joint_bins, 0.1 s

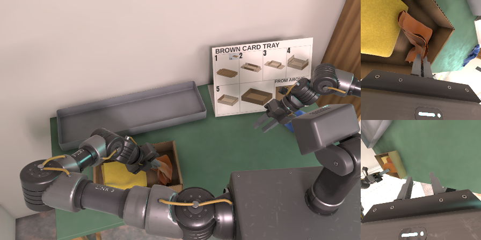R joints 80 27 -85 98 -57 11 -26, 508 -23 158, -10 63 -77, 9 -76 -64, 43. L joints 92 78 -117 119 -41 3 -29, 414 371 91, 21 -46 -86, 35 -79 51, 3. Torso joints 804. Base. Camera -242 295 1203, 61 -2 -79, -6 -100 -2

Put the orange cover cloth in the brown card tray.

128 128 128 128 128 128 128 100 127 129 128 128 129 128 127 0 128 128 128 128
